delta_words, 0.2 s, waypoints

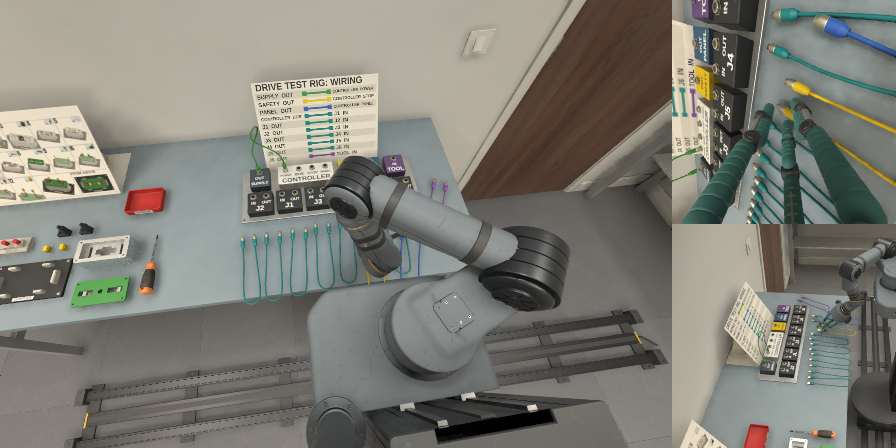R 101 877 441, -2 78 63, 88 30 -35, 31. Base. Head -8 62. Camera 903, 0 88 47, 100 0 0

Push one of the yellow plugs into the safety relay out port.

R down 5 close 31 B500500500 E495499
